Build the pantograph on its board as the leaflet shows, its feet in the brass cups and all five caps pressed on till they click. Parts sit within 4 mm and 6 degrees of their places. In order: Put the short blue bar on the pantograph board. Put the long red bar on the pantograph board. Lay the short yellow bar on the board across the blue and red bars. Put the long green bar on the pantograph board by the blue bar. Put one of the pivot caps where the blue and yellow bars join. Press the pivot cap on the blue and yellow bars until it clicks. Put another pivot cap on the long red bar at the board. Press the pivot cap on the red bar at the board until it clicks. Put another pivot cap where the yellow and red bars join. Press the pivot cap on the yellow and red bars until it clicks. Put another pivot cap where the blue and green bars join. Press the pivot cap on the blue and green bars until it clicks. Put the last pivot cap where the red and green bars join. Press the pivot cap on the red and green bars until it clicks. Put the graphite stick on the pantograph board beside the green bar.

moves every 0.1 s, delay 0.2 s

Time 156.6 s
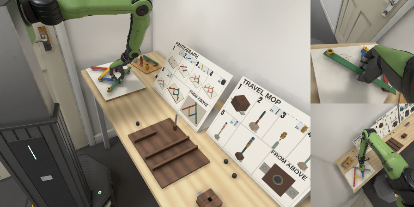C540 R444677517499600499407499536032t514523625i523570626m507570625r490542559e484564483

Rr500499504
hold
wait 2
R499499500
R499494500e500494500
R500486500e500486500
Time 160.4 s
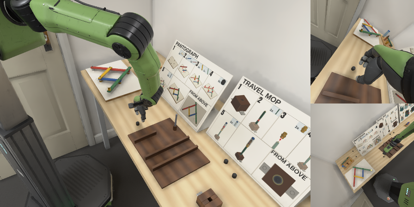C540 R484669428499600501465499594037t514521624i524573626m507572626r490540566e484556375

hold
R500500501500501500500 B500500500
R499500502500504500500
R498501503500507500500
R497501505500509500500
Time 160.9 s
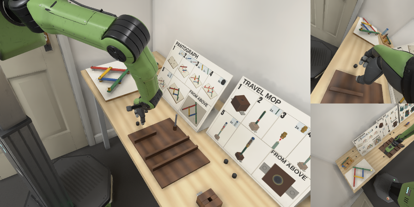C540 R484669426499600500468499595037t514521624i524573626m507572626r490540566e483556373

R497501506500511500500t501501500i500499500
R497501507500512500500
R497501506500512500500
R498500506500513500500
R498500507500514500500
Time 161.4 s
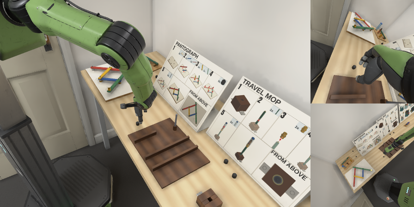C540 R483669429499600501486499599036t515521624i524572626m507572626r490540566e480559368

R498500507500514499500
R498499507500514499500
R497498507500514500500
R496497507500514500500
R497497507500514500500
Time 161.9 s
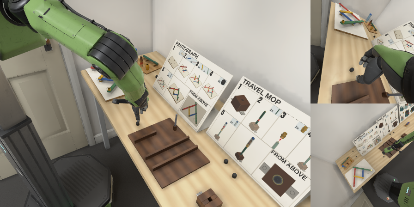C540 R482669433499600500512500599035t515522624i524572626m507572626r490540566e475564363

R497496507500513500500
R497495507500512500500
R498495506500511500500
R499495505500510500500
R498496504500508500500
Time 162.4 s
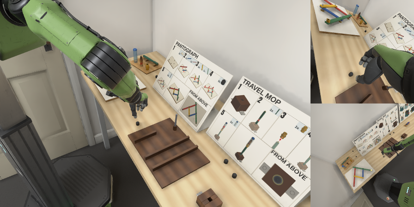C540 R481667436499600501536500593035t515522624i524572626m507572626r490540566e471567360

R498498502500505500500
R499499501
hold
hold
hold
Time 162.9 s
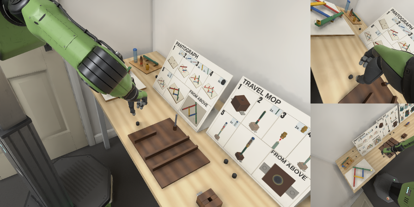C540 R480666437499600501545500589035t515522624i524572626m507572626r490540566e470569359

R500505500e499505500
R500513500e499513500
R500520500e498521499
R500526501e494527496
R500528501e493529495
R500526501e496526497
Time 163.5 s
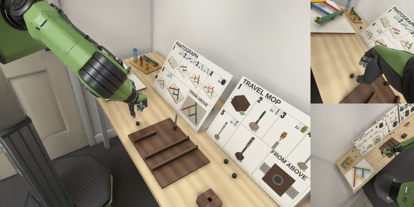C540 R480672437499600501545500589035t515522624i524572626m507572626r490540566e469577358

R500524502e499523499
R500522503e502520501
R500517503e507514505
hold
hold
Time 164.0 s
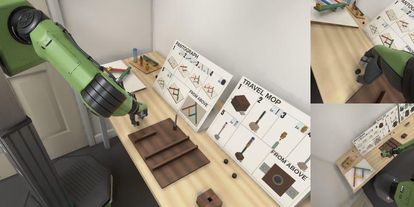C540 R480685437499600501545499589035t515522624i524572626m507572626r490540566e470589359

hold
hold
hold
R500501500
R500502500
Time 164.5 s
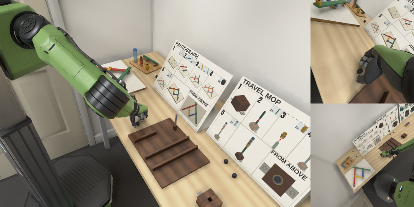C540 R480686437499600501545500589035t515522624i524572626m507572625r490540566e470589359

R500502500
hold
Rm499500500
Rt500501500i500501500
hold
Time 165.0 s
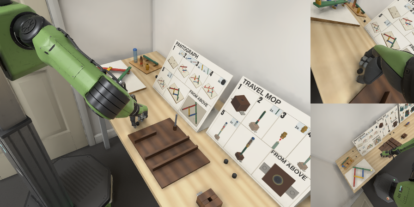C540 R480686437499600501545500589035t515522624i524571626m506572625r490540566e470589359

hold
Rt500506500i500495500m500495500
hold
Ri500494500m501495500
R500502499t500505500i500494500m501495500
Rt500505500i500494500m500495500
Rt500506500i500494500m500495500
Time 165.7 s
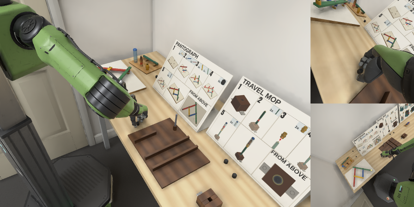C540 R480686438499600501545500589025t515526625i524566626m507565625r490540566e471589359

Rt501507500i500493500m500495500
R501502499t501509499i500493499m500495500
R501501499t501510499i500493499m500495500
Rt501511499i500494500m500495500
Rt500504499i500499500m500499499
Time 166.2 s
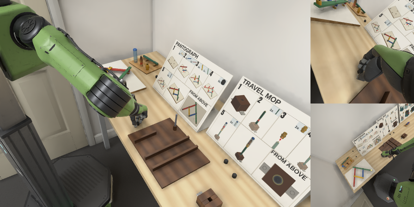C540 R480686437499600500545501589011t515531625i524555625m506558626r490540566e471588360

Rt501512496i498497498m499496497r500501499
Rt502519493i498494496m499492495r500500497
Rt502523492i498491496m499490496r500500497
Rt502520493i498490496r500500497
R500499500r500500497
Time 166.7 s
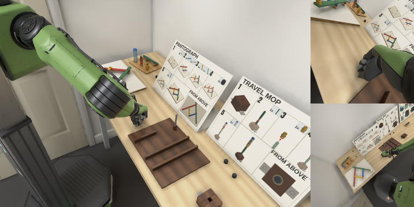C540 R480686437499600500545500589007t515534624i524555625m506557625r490540563e471589359

R500495500m500490495r500500497e498496499
R500487500r500501497e498488499
R500478500e501479501
R500473500t501520493r500501498e504473503
R500472499e505472504
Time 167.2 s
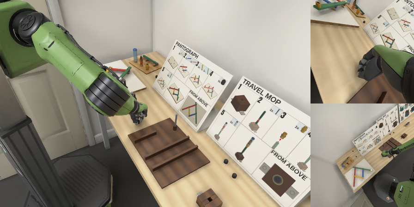C540 R481681437499600501545500589007t515534624i524554625m506556625r490541559e471584359

R500474499r500501498e503475502
R499477498e498479499
R499483498e493486494
R500491498
hold
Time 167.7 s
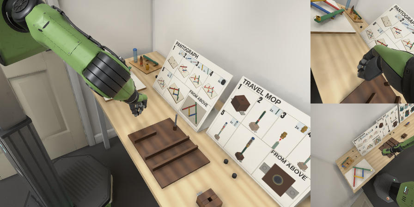C540 R480669437499600500545500589006t515534624i524554625m506556625r490542556e471571359

hold
hold
hold
hold
B500500505
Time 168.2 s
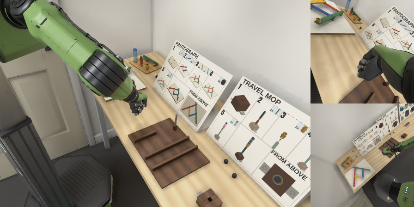C540 R481668437499600501545500589006t515534624i524554625m506556625r490542556e470571359

B500500513
B500500524
R500500501 B500500534
B500500542
B500500550
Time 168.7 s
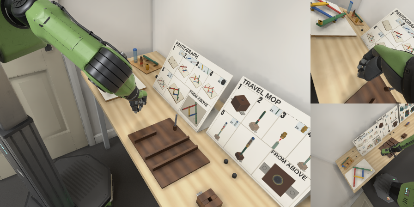C540 R480668444499600501539500592006t515534624i524554625m506556625r490542556e475571366

B500500557
R499500501 B500500564
B500500571
B500500575
R500499501 B500500578
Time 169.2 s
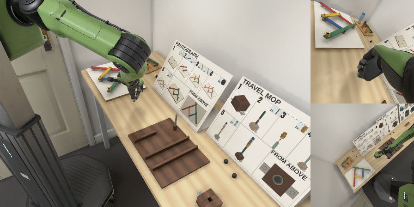C540 R473668469499600501518500598006t515534624i524554625m506556625r490542556e486571391

B500500581
B500500581
R499500500 B500500581
B500500580
B500500579
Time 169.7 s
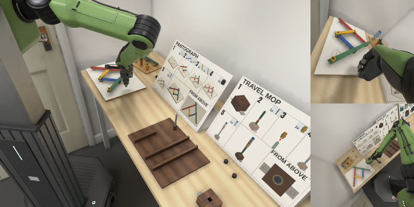C540 R457668499499600500488500599006t515534624i524554625m506556625r490542556e492571429

B500500575
B500500570
B500500565
B500500558
B500500550
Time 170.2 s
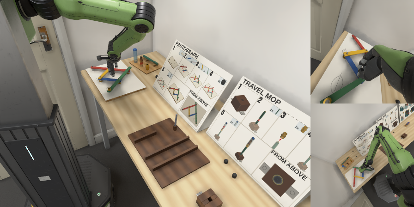C540 R434668521499600500462500592006t515534624i524554625m506556625r490542556e487571463

B500500542
B500500533
R500501500 B500500523
B500500514
hold
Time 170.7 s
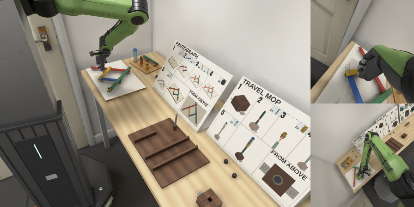C540 R420668530499600499449500586006t515534624i524554625m506556625r490542556e481571480

hold
hold
R498501494t501519493r500501500 B500500500
R496502489
R495503486
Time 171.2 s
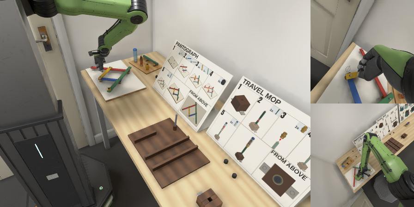C540 R419668530499600499448500585006t515534624i524554625m506556625r490543556e480572480

R495502486
R497501491
hold
hold
R500501500
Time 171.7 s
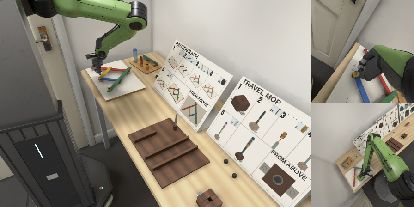C540 R417669525499600499448500585006t514534624i524554625m506556625r490543556e481575475

R500505500e500505500
R500510500e500510501
R499513500e500513502
R499511500e500511501
hold
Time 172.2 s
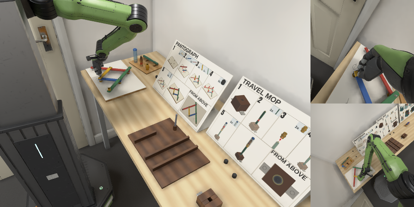C540 R417673525499600499448500585006t514534624i524554625m506556625r490543556e481579474

hold
R500499500
hold
hold
R500501500
R500503500e500503500
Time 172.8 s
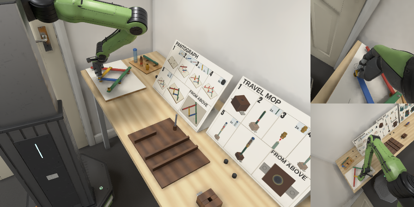C540 R417674525499600499448500585006t514534624i524554625m506556625r490543556e481580475

R500505500e500505501
R500504500
hold
hold
hold
